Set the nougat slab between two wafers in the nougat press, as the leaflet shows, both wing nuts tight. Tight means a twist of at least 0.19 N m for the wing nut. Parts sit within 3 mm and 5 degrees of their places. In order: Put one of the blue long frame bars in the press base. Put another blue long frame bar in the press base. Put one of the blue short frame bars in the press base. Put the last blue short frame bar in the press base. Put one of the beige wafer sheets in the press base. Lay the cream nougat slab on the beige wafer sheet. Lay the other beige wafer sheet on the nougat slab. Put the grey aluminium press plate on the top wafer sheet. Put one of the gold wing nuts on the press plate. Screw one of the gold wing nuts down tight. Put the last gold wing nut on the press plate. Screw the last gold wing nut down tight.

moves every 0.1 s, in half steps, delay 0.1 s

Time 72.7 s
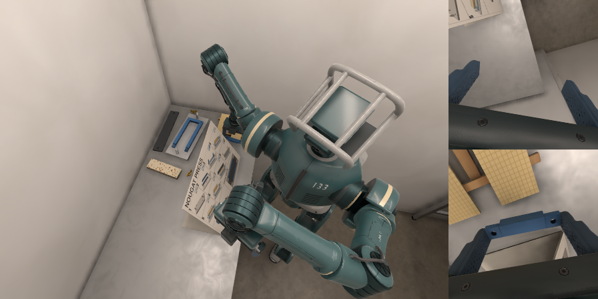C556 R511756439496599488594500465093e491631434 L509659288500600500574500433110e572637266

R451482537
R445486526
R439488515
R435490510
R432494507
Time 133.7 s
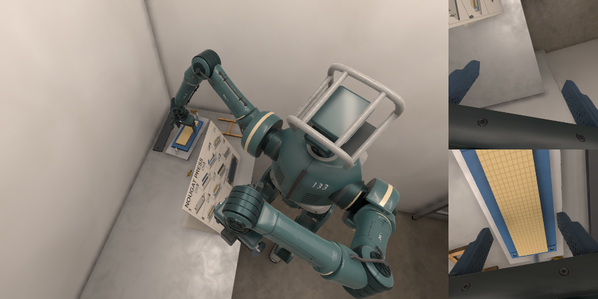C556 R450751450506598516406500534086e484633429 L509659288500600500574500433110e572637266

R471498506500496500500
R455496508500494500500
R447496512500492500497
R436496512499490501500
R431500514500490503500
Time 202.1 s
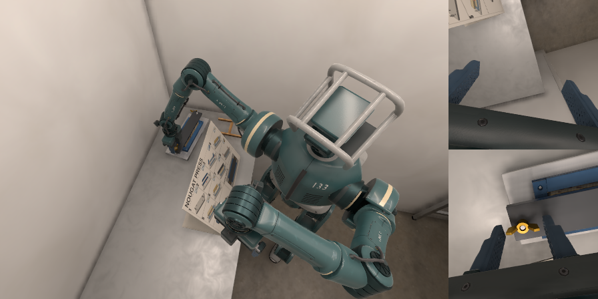C556 R438752419500600500528499596051e476632416 L509659288500600500574500433110e572637266

R499500499500402500500
R500500500500388500500
R500500500500384500500
R500500500500384500500
R500502500500384500500
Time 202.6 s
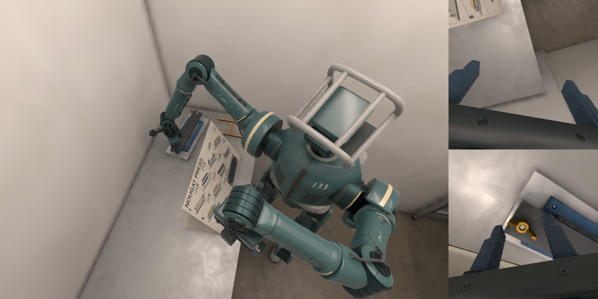C556 R438752419500600500442499581051e480635427 L509659288500600500574500433110e572637266

R500502500500384500500
R500500500500384500500
R501500501500384500500
R501500501500384500500
R501500501501384499500
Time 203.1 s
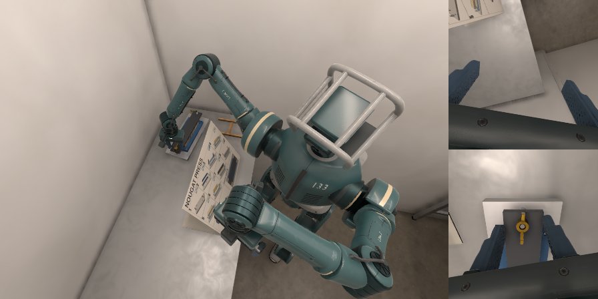C556 R438752419499600500400499490051e485641437 L509659288500600500574500433110e572637266

R499500501501384499500e510518522
R500500500500384500500
R499500499500390500500
R500500497500420500500
R500502500500454500500
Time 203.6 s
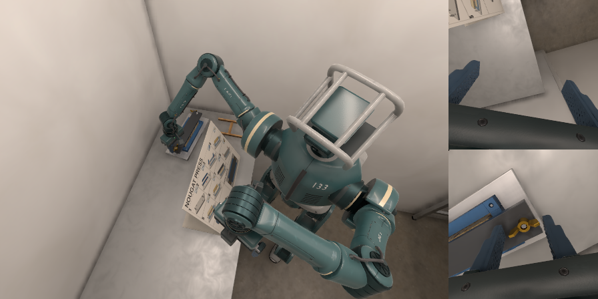C556 R438752419500600500454500411051e487645443 L509659288500600500574500433110e572638266

R501502499500482500500
hold
R500500500
R500500500500500500496
hold
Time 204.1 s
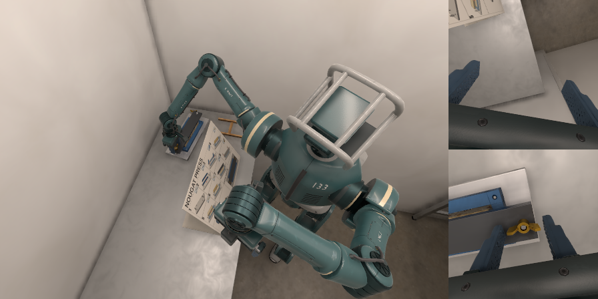C556 R438752419500600500466500406051e487645443 L509659288500600500574500433110e572637266

R500500500500500500496
R500500500500500500496
R500500500500500500496
R500500500500500500496
hold
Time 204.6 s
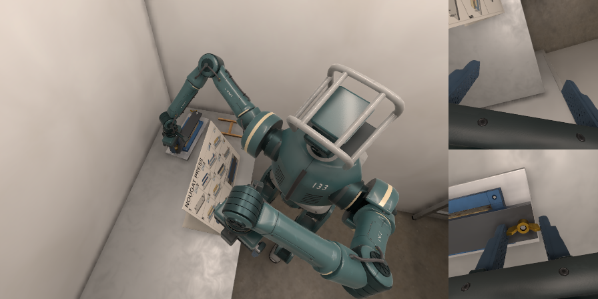C556 R438752419500600500466500406041e487645443 L509659288500600500574500433110e572637266

R499500501500500500496
R499500501500504500500
R500500500500514500500
R500500500500532500500
R500500500500566500500
R499500501500598500500
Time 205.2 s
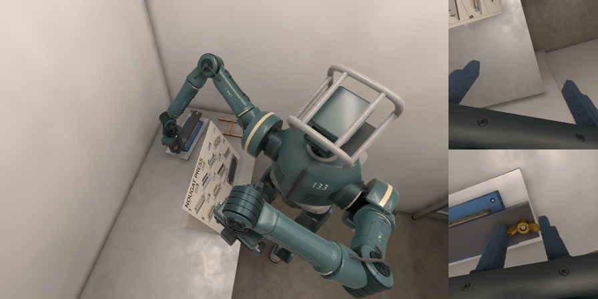C556 R438752419500600500444500417041e487644442 L509659288500600500574500433110e572637266

R499500501500612500500
R499500501500618500500
R499500501500618500500e485476468
R499500501500618500500
R500500503500616500500
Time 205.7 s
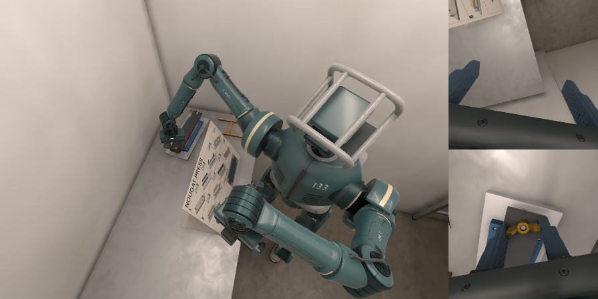C556 R438752419500600500400500505041e483639435 L509659288500600500574500433110e572637266

R500500503500616500500
R499500501500618500500
R499498501501618499500
R499500501501618499500
R499500501500618500500
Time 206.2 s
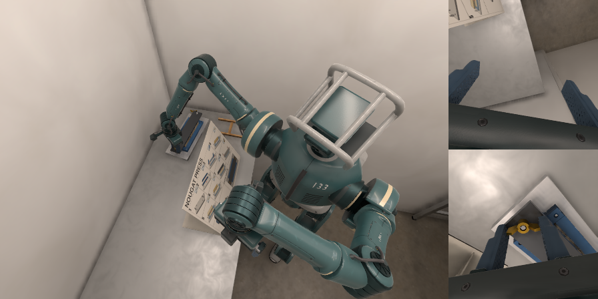C556 R438752419500600500464500593041e479635425 L509659288500600500574500433110e572637266

R499500501501616501500e481484449
R499500501501608501500
R499500501501572501500
R500500500499462499500
hold
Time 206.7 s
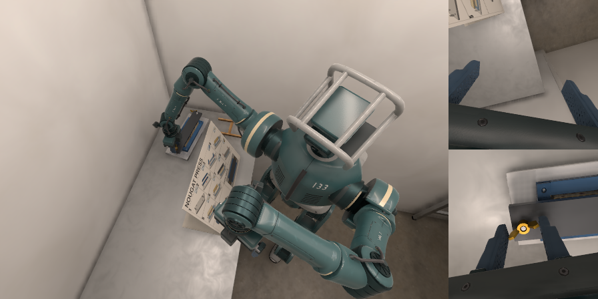C556 R438752419500600500510500599040e477633419 L509659288500600500574500433110e572637266

R503500500500468500506
hold
hold
R503500500500500500514
R503500500500500500508
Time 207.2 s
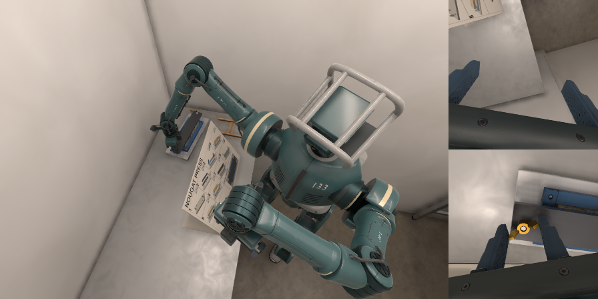C556 R438752419500600500496500600045e478633420 L509659288500600500574500433110e572637266

R500500500
hold
R500500500500494500500
R501500501500484500500
R503500500500472500500
R503500500499466499500
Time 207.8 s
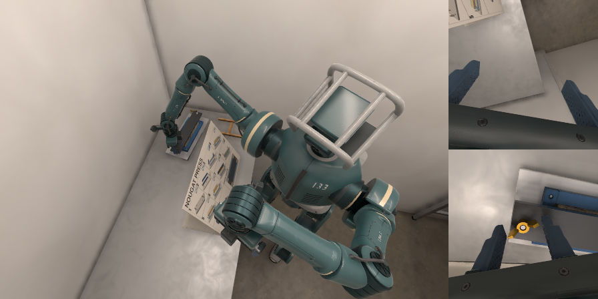C556 R438752419500600500489500599048e478633421 L509659288500600500574500433110e572637266

R501500499500466500500
R499500501500470500500
R500500500500478500500
hold
hold
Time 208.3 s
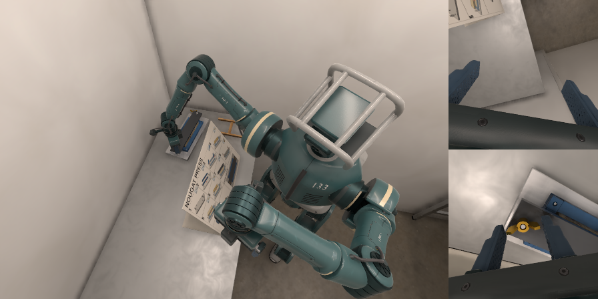C556 R438752419500600500464500593048e479634424 L509659288500600500574500433110e572637266

hold
R500500500500500500460
R500500500500500500460
R500500500500500500460
R499500499500500500490
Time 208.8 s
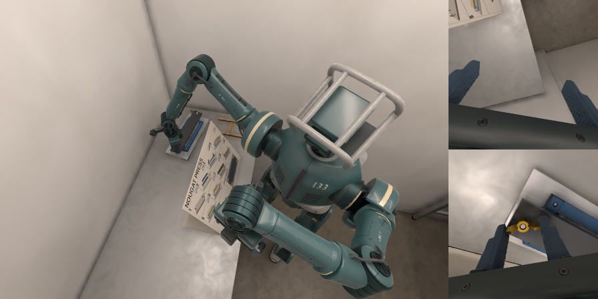C556 R438752419500600500464500593041e479634424 L509659288500600500574500433110e572637266

R500500500500500500490
R500500500500500500490
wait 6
R499500499500502500500
R499500499500506500500
R499500499500508500500
R500500500500506500500
R500500500500506500500
R500502500500508500500
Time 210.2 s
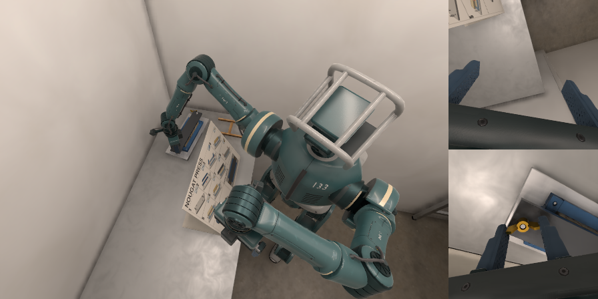C556 R438752419500600500467500594041e479634424 L509659288500600500574500433110e572637266

R500502500500508500500
R500502500500506500500
R500502500500506500500
R500502500500506500500
R500502500500506500500
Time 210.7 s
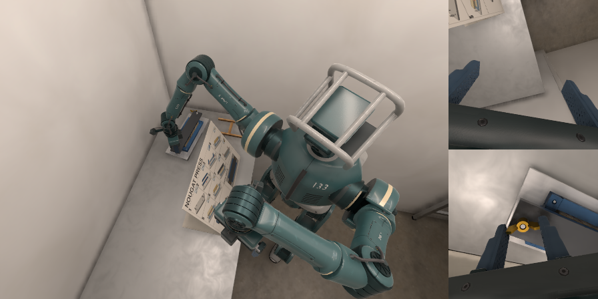C556 R438752419500600500473500596041e479634423 L509659288500600500574500433110e572637266

R500502500500508500500
R500502500500508500500
R501502499500506500500
R500502500500506500500
R500502500500508500500
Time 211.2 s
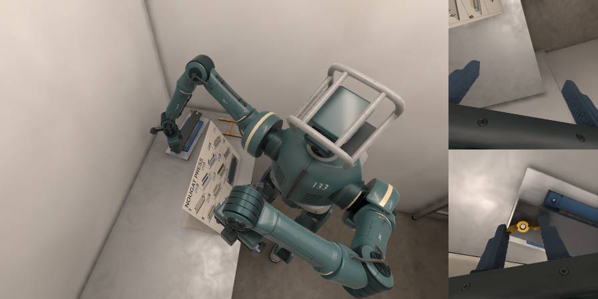C556 R438752419500600500477500597041e479634423 L509659288500600500574500433110e572637266

R500502500500508500500
R500502500500506500500
R500500500500506500500
R499500499500506500500
R499500499500508500500
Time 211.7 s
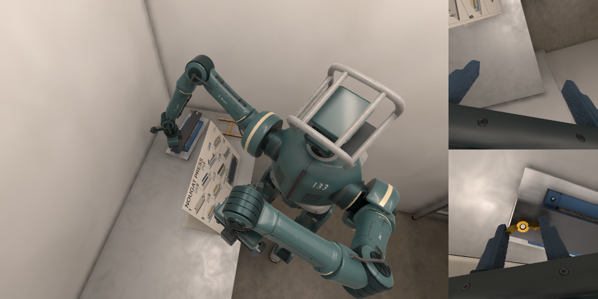C556 R438752419500600500483500598041e478634422 L509659288500600500574500433110e572637266

R500500500500508500500
R500500500500506500500
R500498500500506500500
R500500500500508500500
R500500500500508500500
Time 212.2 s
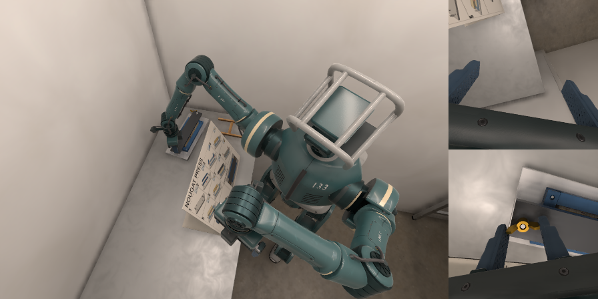C556 R438752419500600500488500599041e478633421 L509659288500600500574500433110e572637266

R500500500500506500500
R500500500500506500500
R500500500500506500500
R500500500500508500500
R500500500500508500500
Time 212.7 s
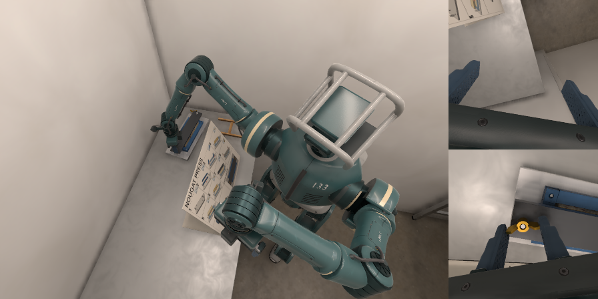C556 R438752419500600500494500600041e478633421 L509659288500600500574500433110e572637266

R501500499500506500500
R501500499500506500500
R500500500500508500500
R500500500500508500500
R500500500500506500500
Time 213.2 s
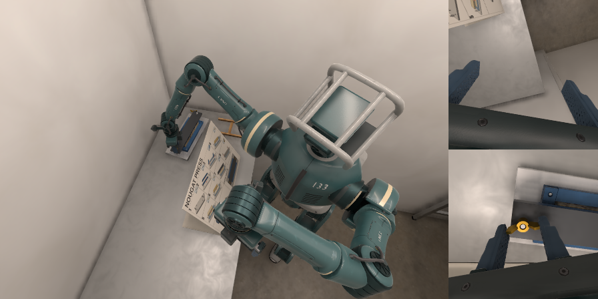C556 R438752419500600500499500600041e478633420 L509659288500600500574500433110e572637266

R500500500500506500500
R500500500500508500500
R500500500500508500500
R499500501500506500500
R499500501500506500500
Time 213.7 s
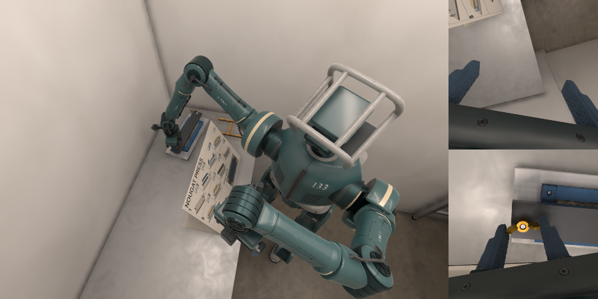C556 R438752419500600500504500600041e478633420 L509659288500600500574500433110e572637266

R499500501500508500500
R499500501500508500500
R500500500500506500500
R500500500500506500500
R501500501500508500500
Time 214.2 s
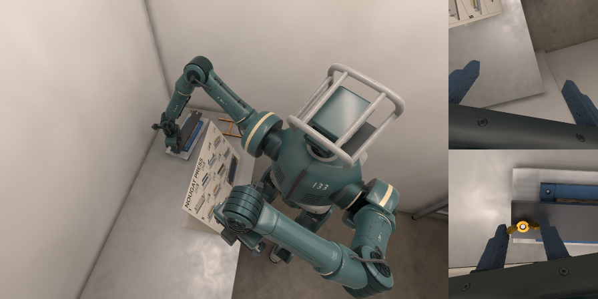C556 R438752419500600500508500600041e477633419 L509659288500600500574500433110e572637266

R500500503500508500500
R500500503500508500500
R500500503500508500500
R501500501500506500500
R501500501500506500500
